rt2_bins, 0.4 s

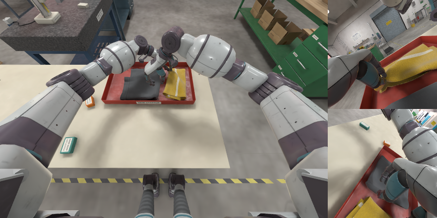R 625 41 128, 1 -15 -99, 0 99 -15, 31, tips 21 32 153, 30 83 155, 6 83 155. L 816 -43 61, -1 -40 -92, 1 92 -40, 0, tips 20 -45 154, 30 -63 155, 6 -63 154. Base. Head 0 62. Camera 176 0 632, 47 0 -88, 0 -100 0

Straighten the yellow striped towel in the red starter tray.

0 128 128 128 128 128 128 189 128 128 128 128 128 128 128 128 128 130 130 117 124 128 128 255 128 128 128 128 128 128 128 128 128 128 128 128 128 128
